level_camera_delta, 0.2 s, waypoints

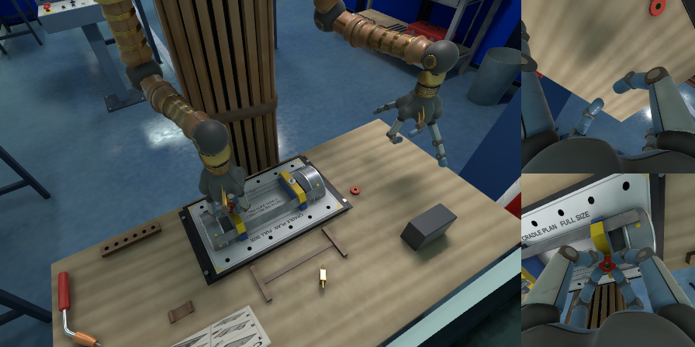R -139 702 492, 1 100 2, -82 -1 57, 27, tips 0 -24 177, 22 0 176, -1 23 177, -25 -1 178. L 441 660 709, 0 100 0, -90 0 -43, 31, tips 0 26 162, 146 0 157, 0 -25 163, -145 0 158. Base. Camera 813, -5 75 66, 100 6 0

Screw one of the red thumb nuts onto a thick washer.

R499500500500500500505t500497500i503500500m500503500r497500500 L500500500500500500501t500500500i500500500m500500499r500500500 B500500500
